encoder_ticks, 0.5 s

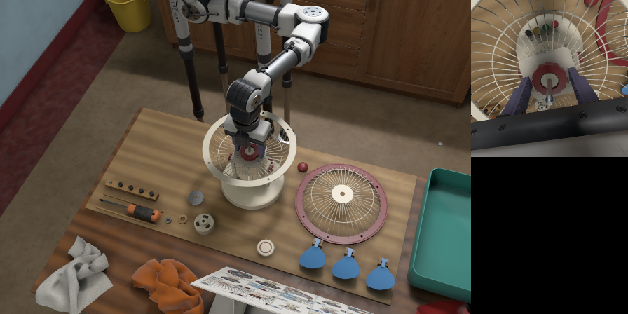R joints -91 91 78 107 -94 -101 167, 617 294 178, 0 0 -100, 6 100 0, 59. Torso joints 686. Base. Camera 1325 622 1297, -50 -26 -83, -35 93 -8
1015,3082,2937,3262,974,895,3948,59,686,0,0,2048

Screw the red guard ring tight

1018,3082,2937,3259,975,895,3846,63,686,0,0,2048
